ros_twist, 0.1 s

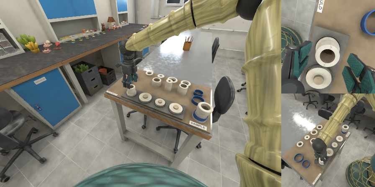R 702 81 989, 0 0 -100, 89 -45 0, 76. Base. Camera 134 1 1401, 74 1 -67, 2 -100 0

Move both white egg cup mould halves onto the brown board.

twist: {linear: {x: 0.000, y: 0.000, z: -0.131}, angular: {x: 0.00, y: 0.00, z: 0.00}}
gripper: {position: 0.076}
cmd_vel: {linear: {x: 0.000, y: 0.000}, angular: {z: 0.00}}
